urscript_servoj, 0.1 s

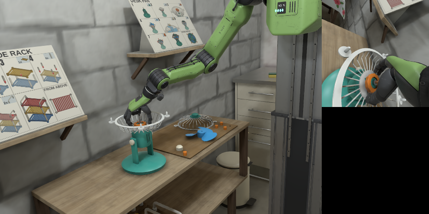R joints 1 36 87 -73 41, 425 -495 205, -24 -20 -95, 73 -68 -4, 69, tips 15 5 124, 24 89 126, 7 89 126, -10 41 66. Torso joints 942. Base. Camera 1187 446 613, -66 -70 -27, -71 70 -7
servoj([0.0120, 0.6291, 1.5208, -1.2771, 0.7170])
rq_move(72)
set_thumb([0.015, 0.005, 0.124])
set_index([0.024, 0.089, 0.126])
set_middle([0.007, 0.089, 0.126])
set_ring([-0.010, 0.041, 0.066])
set_torso([0.942])
set_base([0.000, 0.000, 0.0000])

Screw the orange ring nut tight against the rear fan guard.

servoj([0.0142, 0.6280, 1.5173, -1.2757, 0.7162])
rq_move(84)
set_thumb([0.015, 0.009, 0.124])
set_index([0.024, 0.087, 0.126])
set_middle([0.006, 0.085, 0.126])
set_ring([-0.010, 0.040, 0.065])
